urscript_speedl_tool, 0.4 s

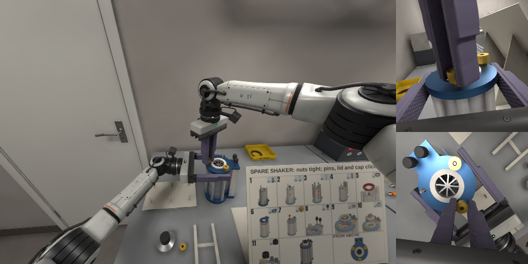R 38 336 397, 0 100 0, -74 0 -67, 20. L 102 372 397, 100 0 0, 0 0 -100, 100. Base. Camera 536, 0 48 88, 100 0 0

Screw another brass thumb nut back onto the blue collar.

speedl(in_tool([-0.002, 0.000, 0.000, 0.00, 0.00, 2.11]), a=5) # right
rq_move(234) # right
speedl(in_tool([0.000, 0.000, 0.000, 0.00, 0.00, 0.00]), a=5) # left
rq_move(75) # left
set_base([0.000, 0.000, 0.000])
